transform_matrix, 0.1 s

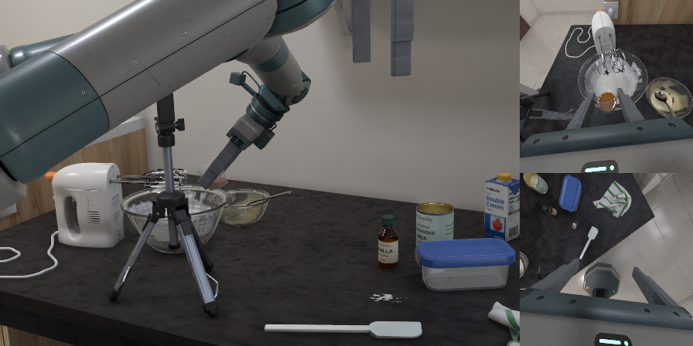R 665 27 461, 0 0 -100, 0 -100 0, 128. L 522 594 163, -57 33 -76, 50 86 0, 52. Camera 250 -1012 620, 22 94 -27, 97 -24 -4
right matrix: 1.000 0.001 -0.002 0.665 0.001 -1.000 -0.002 0.027 -0.002 0.002 -1.000 0.461; gripper: 0.128
left matrix: -0.654 0.503 -0.566 0.522 0.380 0.865 0.329 0.594 0.655 0.000 -0.756 0.163; gripper: 0.052

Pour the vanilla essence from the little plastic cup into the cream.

right matrix: 1.000 0.001 -0.001 0.665 0.001 -1.000 -0.001 0.027 -0.001 0.001 -1.000 0.461
left matrix: -0.670 0.499 -0.550 0.523 0.385 0.867 0.317 0.593 0.635 0.001 -0.773 0.164; gripper: 0.050
